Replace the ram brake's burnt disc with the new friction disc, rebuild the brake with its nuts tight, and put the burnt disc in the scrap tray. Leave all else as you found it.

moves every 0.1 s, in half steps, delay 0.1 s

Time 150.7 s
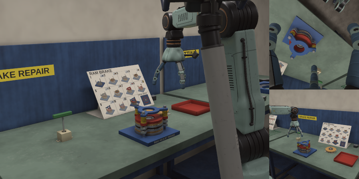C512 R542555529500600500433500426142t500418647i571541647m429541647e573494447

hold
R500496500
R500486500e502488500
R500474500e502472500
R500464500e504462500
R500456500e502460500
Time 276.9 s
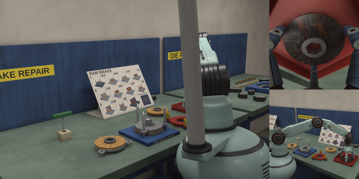C512 R591619654501600500417501556129t500427648i563535648m438536648e577517578

Rt500491499i506504500m493504500
Ri507505499m492504499
Ri506505498m493504498
Rt500499500i504504498m496503498
hold
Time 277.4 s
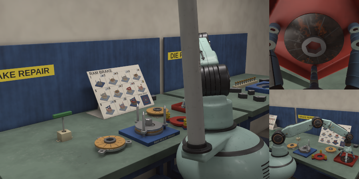C512 R591620654501600499417501556142t500417647i573542646m427542647e577517578

R500498500i501501499
R500482500i499499500m500500499
R496464498i498498501m501499500
R480448491m502498501
R457442484
R429454474
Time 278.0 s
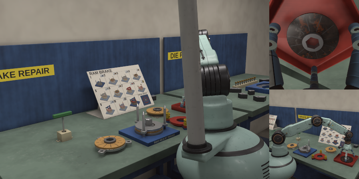C512 R589613654502600499417502556142t500418647i572542647m428542646e576512576

R406468465500500502500
R396478461500498502500
R394482457
R396488459
R394492459
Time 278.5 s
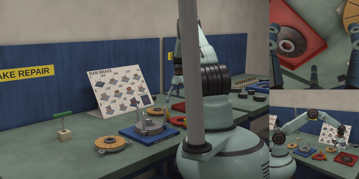C512 R564604645501600500417501556142t500418647i572541647m429541647e563498569

R396498461
R402500463500498502500
R418506468
R439512477
R461518486
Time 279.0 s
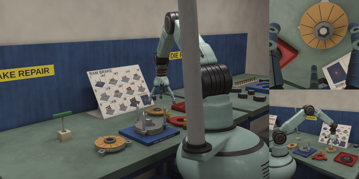C512 R537603635501600500416500555142t500418647i572541647m429541647e550492563

R480518491
R492510496
hold
R500500500
hold
R500502500
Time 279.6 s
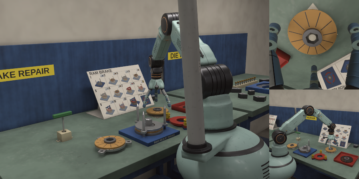C512 R532607633500600500416500555142t500418647i572541647m429541647e547494563

R504512500
R506526498
R506534496
R504536498
R502532500
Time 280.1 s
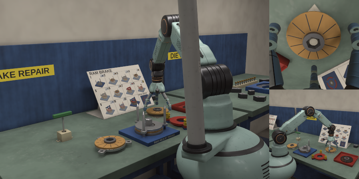C512 R533612632500600500416500555142t500418647i572541647m429541647e547496564

R500524500
hold
hold
R500500500
hold
Rt500506500i494497500m505497500
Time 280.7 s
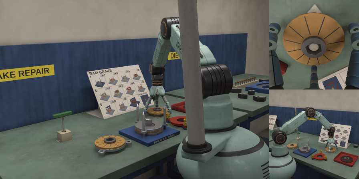C512 R533617632500600500416500555142t500418647i572541647m429541647e546498566

Rt500512500i489494500m511494500
hold
Rt500509499i492496499m508496499
Rt500503502i493496502m506496502
Rt500518504i473484503m526484503
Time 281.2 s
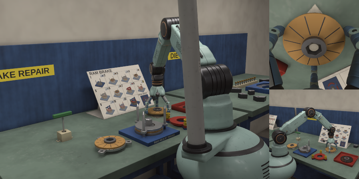C512 R533617632500600500416500555128t500428646i562537646m438536646e546498566

Rt500534502i454473497m546473497
Rt500540500i448469493m552470493
R500496500
R500474498
R500446496
R497418488
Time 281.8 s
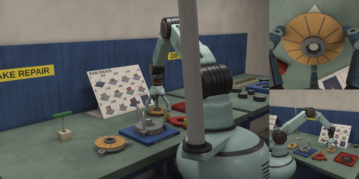C512 R533615632500600500416500555125t500428648i561535647m440534648e546497565

R495402474
R490400452
R486412429
R482430413
R479442403
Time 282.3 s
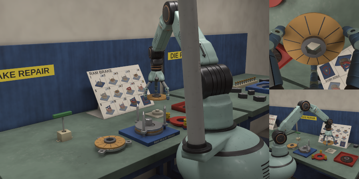C512 R530591622500600501416500555125t500428648i561535647m440534648e548480551

R479454395
R478464391
R476472389
R476480389
R476488389
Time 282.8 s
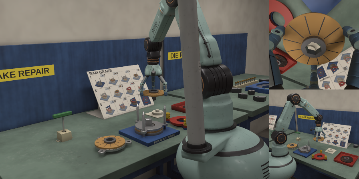C512 R524580594500600501416500555125t500428648i561535647m440534648e549464528

R476494387
R476502387
R476512391
R482536415
R487560441
